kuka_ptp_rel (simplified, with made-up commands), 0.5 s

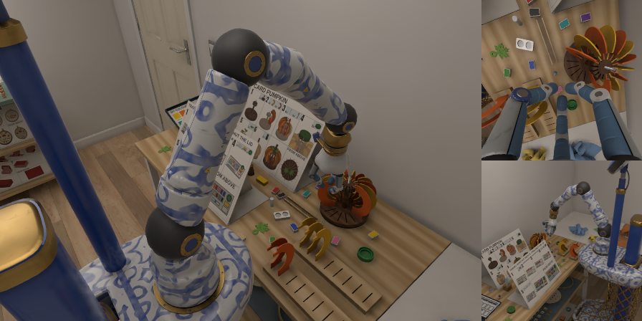R joints -6 28 -11 107 20 41 30, 532 15 184, 12 13 -98, 68 -73 -1, 14, tips 0 -16 146, 13 7 146, -13 8 146. Torso joints 590. Base. Camera -58 -426 821, 44 67 -60, 80 -59 -6

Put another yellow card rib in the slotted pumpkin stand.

PTP_REL {A1 6.62, A2 -0.06, A3 5.08, A4 -0.41, A5 -1.93, A6 3.21, A7 -20.28}
GRIP(14.6)
